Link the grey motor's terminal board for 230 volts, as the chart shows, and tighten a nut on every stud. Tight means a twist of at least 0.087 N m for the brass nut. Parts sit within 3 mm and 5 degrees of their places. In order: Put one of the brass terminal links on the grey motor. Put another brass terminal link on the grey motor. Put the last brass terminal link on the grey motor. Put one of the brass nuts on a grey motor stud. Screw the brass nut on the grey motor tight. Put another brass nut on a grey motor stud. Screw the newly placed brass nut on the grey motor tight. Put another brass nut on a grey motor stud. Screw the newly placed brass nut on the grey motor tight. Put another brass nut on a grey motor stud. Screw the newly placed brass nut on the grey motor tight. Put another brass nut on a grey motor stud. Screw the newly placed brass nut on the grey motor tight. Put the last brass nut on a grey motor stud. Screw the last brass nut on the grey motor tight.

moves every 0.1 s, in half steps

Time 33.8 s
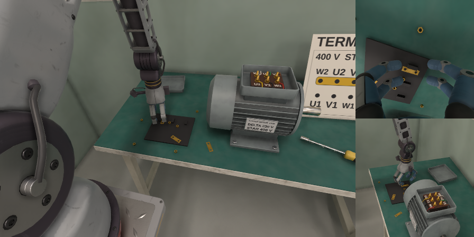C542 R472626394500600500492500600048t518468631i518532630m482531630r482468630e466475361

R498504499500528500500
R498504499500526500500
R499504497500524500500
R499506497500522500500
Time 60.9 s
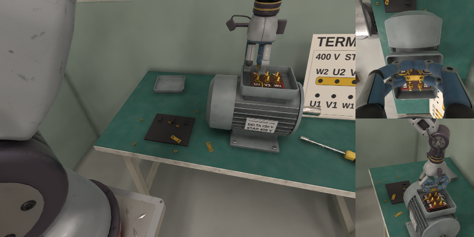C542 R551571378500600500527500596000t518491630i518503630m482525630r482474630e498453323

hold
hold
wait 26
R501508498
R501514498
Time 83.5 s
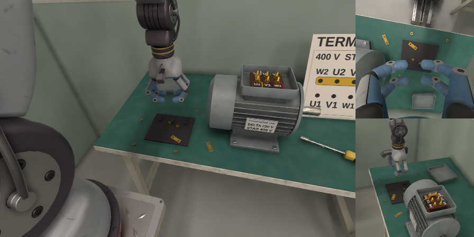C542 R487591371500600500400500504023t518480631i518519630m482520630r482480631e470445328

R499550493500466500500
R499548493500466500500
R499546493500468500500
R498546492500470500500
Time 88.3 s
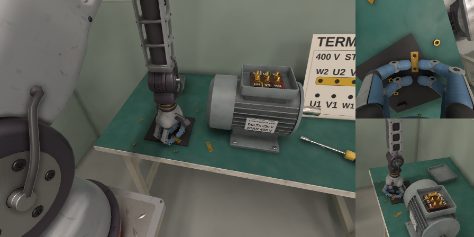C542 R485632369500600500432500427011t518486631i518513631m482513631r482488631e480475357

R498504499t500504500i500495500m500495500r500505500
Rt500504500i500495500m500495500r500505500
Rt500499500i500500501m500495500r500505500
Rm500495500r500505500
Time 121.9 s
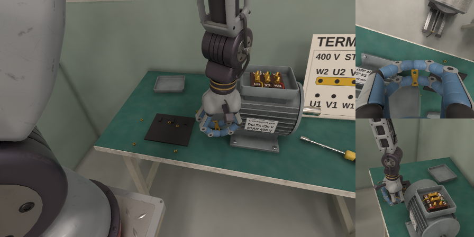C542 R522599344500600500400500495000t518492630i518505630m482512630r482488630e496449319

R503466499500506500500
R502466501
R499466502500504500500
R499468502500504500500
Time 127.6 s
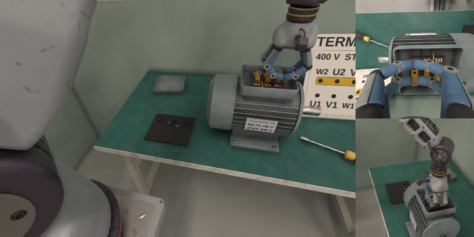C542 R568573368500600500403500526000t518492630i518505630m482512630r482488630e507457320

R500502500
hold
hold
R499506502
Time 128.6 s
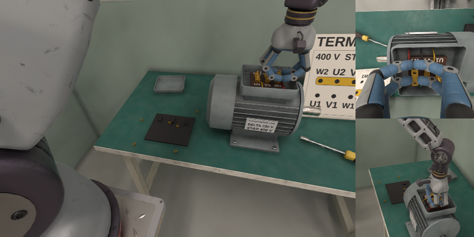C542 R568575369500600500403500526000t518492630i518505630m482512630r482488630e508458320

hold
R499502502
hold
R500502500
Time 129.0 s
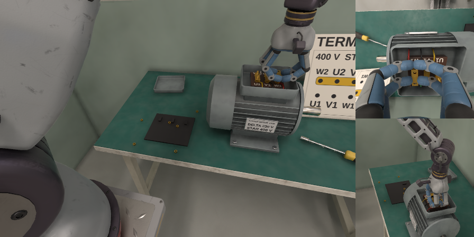C542 R568575369500600500403500526000t518492630i518505630m482512630r482488630e508458320

R500500500
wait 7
R498500499
hold
hold
R500502500
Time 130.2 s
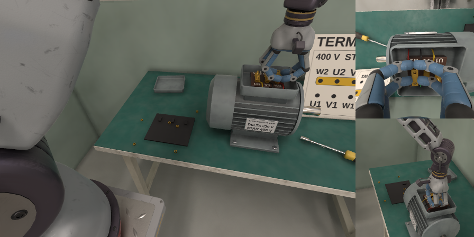C542 R568575369500600500403500526000t518492630i518505630m482512630r482488630e508458320

R501504498
hold
R500502500
R499502502
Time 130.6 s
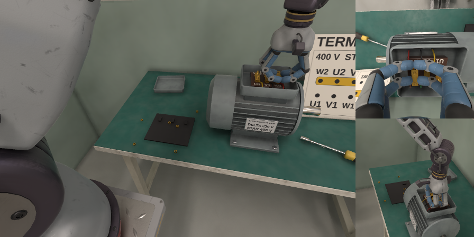C542 R568576369500600500403500526000t518492630i518505630m482512630r482488630e508458320

R499504502
R500504500
hold
R498502499
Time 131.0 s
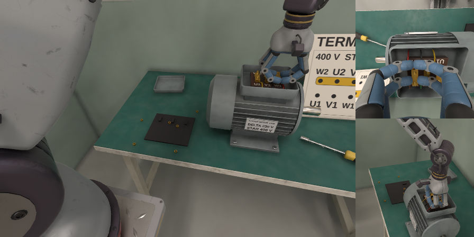C542 R568576369500600500403500526000t518492630i518505630m482512630r482488630e508459321

R498502499
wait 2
Rt500501499i500498498
Rt500497500i500504499m500500499r500501499
Rt500493500i500510500m500503500r500497500
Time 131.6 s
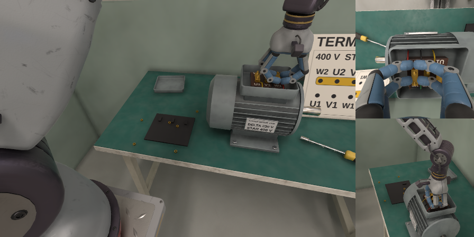C542 R568577369500600500403500526000t518490630i518506629m482512630r482487630e508458321

Rt500492501i500511501m500504500r500496500
Rm500504501
hold
hold
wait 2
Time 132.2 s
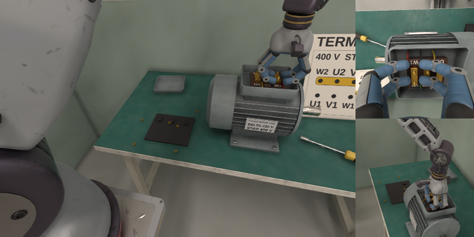C542 R567577369500600500403500526017t518483631i518516631m482516630r482483630e508458321

hold
R500488500t500499500i500502500m500502500r500498500
R500476500
R500464500
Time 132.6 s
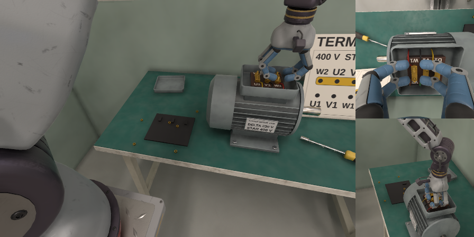C542 R567573369500600500403500526019t518483631i518518631m482518630r482482630e507457320

R500464500
R500474500
hold
hold
hold
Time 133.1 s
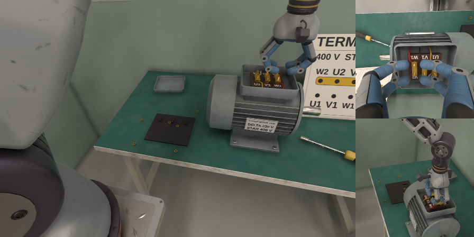C542 R567569369500600500403500526020t518482631i518518631m482518630r482482630e505455319

R491498500
R480494503500498500500
R469492506500496500500
R460490506500496500500
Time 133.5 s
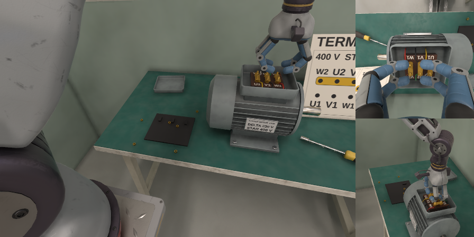C542 R564568370500600500403500524020t518482631i518518631m482518630r482482630e503454319

R449486511500496500500
R438486514500494500500
R427486518500492500500
R417488519500492500500
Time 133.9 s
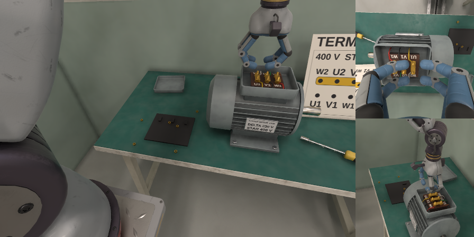C542 R551565373501600500402501520020t518482631i518518631m482518630r482482630e495449318

R412494521500492500500
R411498522500492500500
R411502522501492503500
R412504521501492503500
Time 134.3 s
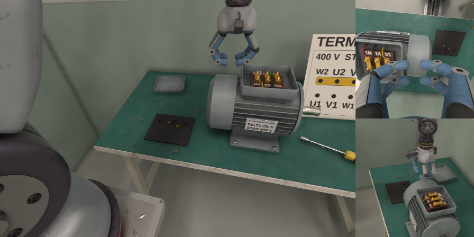C542 R532564377501600500401501514020t518482631i518518631m482518630r482482630e485444318

R413506522500492500500
R413508523500490500500
R413516523499490502500
R415520523501492503500
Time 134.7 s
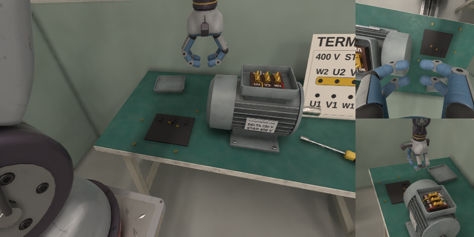C542 R513566382501600500400501507020t518482631i518518631m482518630r482482630e476442320

R418528522502492501500
R421532521500492500500
R423542520499492502500
R426548519501492503500
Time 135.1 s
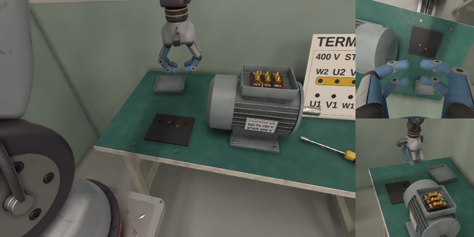C542 R495573387501600500400501501020t518482631i518518631m482518630r482482630e471443325

R431554519502492501500
R435556520500492500500
R438560519500492500500
R436560518500490500500
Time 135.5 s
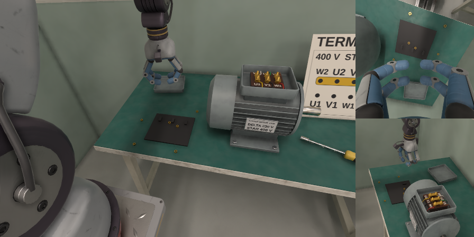C542 R481586391501600500400501495020t518482631i518518631m482518630r482482630e466449335

R435560520502490501500
R435558520502492501500
R436560518500492500500
R436560518500492500500
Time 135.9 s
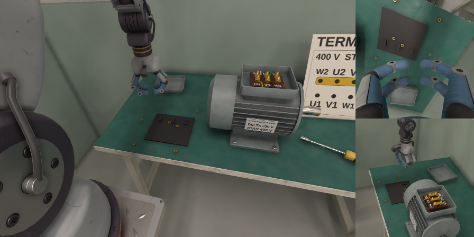C542 R467599395501600500401501489020t518482631i518518631m482518630r482482630e460456345

R442554514501492503500
R449546511501494503500
R458538511500494500500
R465530511
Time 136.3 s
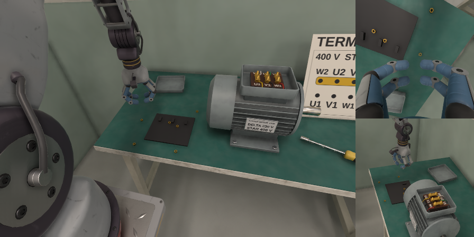C542 R456609398500600500401500484020t518482631i518518631m482518630r482482630e453463353

R476524507502498501500
R484518505502498501500
R490510502
hold
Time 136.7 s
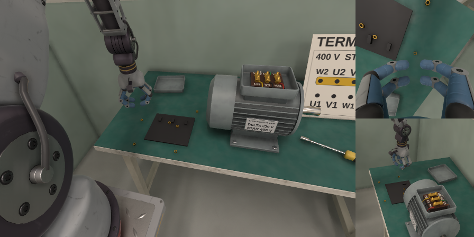C542 R452613399500600500402500482020t518482631i518518631m482518630r482482630e451466355

R500500500
hold
Rt500499500
Rt500493506i500506506m500506506r500494506
Rt500480514i500523516m500523516r500477516
Rt500461517i500543517m500543517r500457517
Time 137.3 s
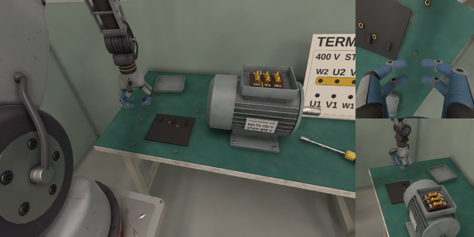C542 R452613399500600500402500482035t518475638i518525638m482525638r482474638e451466356

Rt500454510i500548509m500548509r500453509
Rt500469503r500467501
Rt500481498i500517498m500517498r500483498
hold
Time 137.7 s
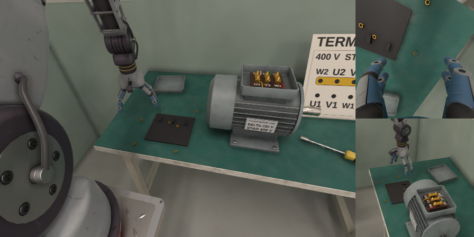C542 R452613399500600500402500482126t518430648i518572647m482572647r482428647e451466355

Ri500502499
Rt500502499i500498500m500498500r500502500
R500502500t500507500i500495500m500495500r500506500
R500504500t500510500i500492500m500492500r500509500
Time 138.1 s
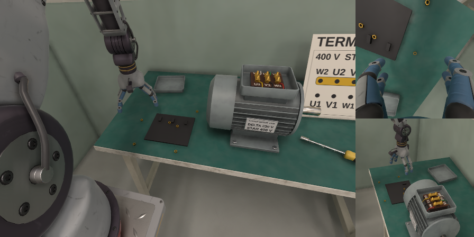C542 R452613399500600500402500482123t518431647i518570647m482570647r482430647e451466356

R501508503t500510500i500490500m500490500r500510500
R501508503t500509499i500490499m500490499r500510499
R502510501t500506499i500490499m500490499r500510499
R500512500t500505500i500490500m500490500r500510500
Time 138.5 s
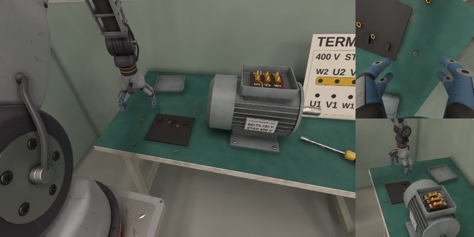C542 R452615399500600500402500482099t518442646i518557647m482557647r482443646e451468357

R500516500t500505500i500490500m500490500r500511500
R500516500t500506500i500489500m500489500r500511500
R500516500t500507500i500489500m500489500r500512500
R500518500t500508500i500489500m500488500r500512500
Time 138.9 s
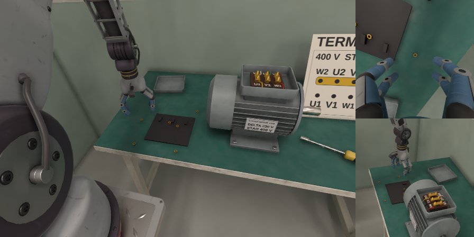C542 R452619399500600500402500482079t518449647i518545647m482545647r482456646e451470359

R500518500t500508500i500488500m500488500r500512500
R500518500t500508500i500488500m500488500r500512500
R500518500t500508500i500488500m500488500r500512500
R500518500t500509500i500488500m500488500r500512500
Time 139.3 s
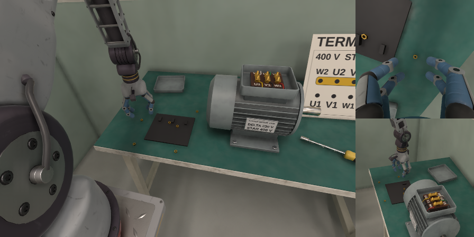C542 R452623399500600500402500482055t518460647i518531647m482531647r482470647e451473361

R500516500t500510500i500488500m500488500r500512500
R500514500t500510500i500489500m500489500r500506500
R500512500t500511500i500495500m500495500r500505500
R500508500t500511500i500496500m500496500r500504500
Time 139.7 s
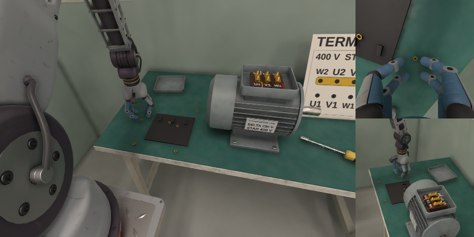C542 R452626400500600500402500482032t518473647i518520647m482520647r482479647e451476362

Rt500511500
Rt500502499i500493498m500494498r500505498
Rt500501500i500499500m500499500r500501500
Rt500502500
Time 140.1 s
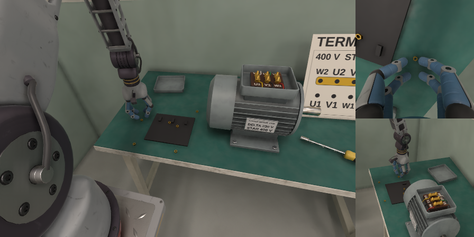C542 R452626400500600500402500482022t518478646i518516646m482516646r482483646e451476363

R499502502t500504499i500498499m500497499r500503499
R497506501t500501500i500501500m500501500r500499500
R497510501i500501500m500501500r500500501
R497512501t500501501r500498501
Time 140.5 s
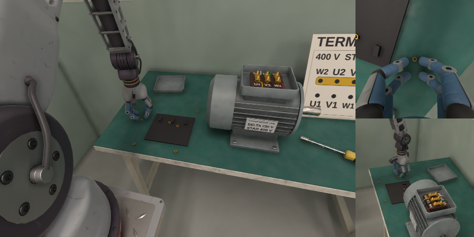C542 R451627400500600500402500482021t518480646i518517646m482517646r482483647e451477363

R497512501
hold
R500502500
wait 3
R500502500
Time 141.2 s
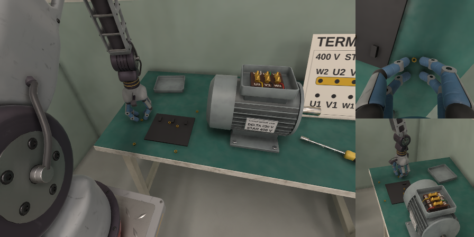C542 R451629400500600500402500482019t518482647i518518646m482517646r482482647e451478364

hold
R500502500
R500502500
hold
R500502500
hold
hold
Rt500499500
Rr500499500
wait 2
R500502500t500503500i500497500m500497500r500503500
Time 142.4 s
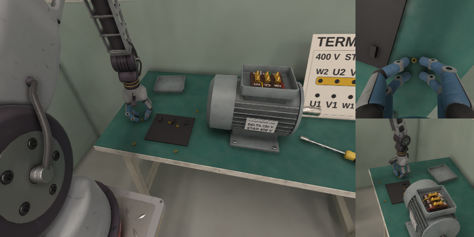C542 R451629400500600500402500482019t518482646i518517646m482517646r482482646e451479364

Rt500505500i500496500m500496500r500504500
Rr500505500
Rt500505500i500496500m500496500r500505500
Rt500505500i500496500m500496500r500505500
